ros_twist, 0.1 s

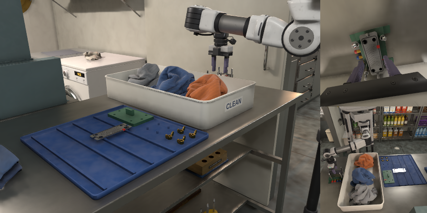R 576 -462 112, 1 0 -100, -94 34 -1, 56. Base. Camera 287 906 403, 39 -86 -33, -91 -41 -3

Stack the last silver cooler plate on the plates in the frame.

twist: {linear: {x: 0.067, y: 0.185, z: 0.178}, angular: {x: 0.00, y: 0.00, z: 0.00}}
gripper: {position: 0.056}
cmd_vel: {linear: {x: 0.000, y: 0.000}, angular: {z: 0.00}}
